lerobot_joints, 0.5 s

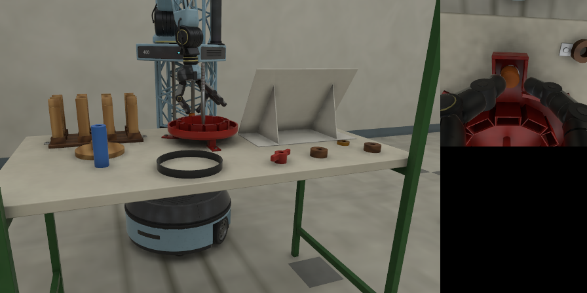R joints -33 38 12 137 -38 8 -55, 361 302 834, -3 3 -100, -70 71 4, 21, tips 0 -22 176, 30 122 159, 0 23 178, -30 125 157. Torso joints 554. Base. Camera 1554 971 1063, -87 -40 -28, -42 91 2
{"j1.pos": -32.7, "j2.pos": 38.1, "j3.pos": 11.8, "j4.pos": 136.7, "j5.pos": -38.1, "j6.pos": 7.8, "j7.pos": -54.5, "grip.pos": 14, "thumb_x.pos": 0.0, "thumb_y.pos": -21.6, "thumb_z.pos": 176.3, "index_x.pos": 30.3, "index_y.pos": 122.3, "index_z.pos": 159.2, "middle_x.pos": 0.0, "middle_y.pos": 23.1, "middle_z.pos": 178.0, "ring_x.pos": -30.3, "ring_y.pos": 124.8, "ring_z.pos": 156.6, "t1.pos": 554.3, "forward.pos": 0.0, "left.pos": 0.0, "turn_left.pos": 0.0}

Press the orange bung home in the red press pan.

{"j1.pos": -32.4, "j2.pos": 37.9, "j3.pos": 12.2, "j4.pos": 136.7, "j5.pos": -38.0, "j6.pos": 8.1, "j7.pos": -54.6, "grip.pos": 24, "thumb_x.pos": 0.0, "thumb_y.pos": -31.4, "thumb_z.pos": 176.0, "index_x.pos": 30.3, "index_y.pos": 125.4, "index_z.pos": 156.9, "middle_x.pos": 0.0, "middle_y.pos": 28.9, "middle_z.pos": 178.1, "ring_x.pos": -30.3, "ring_y.pos": 125.2, "ring_z.pos": 157.2, "t1.pos": 554.8, "forward.pos": -0.1, "left.pos": 0.0, "turn_left.pos": 0.0}
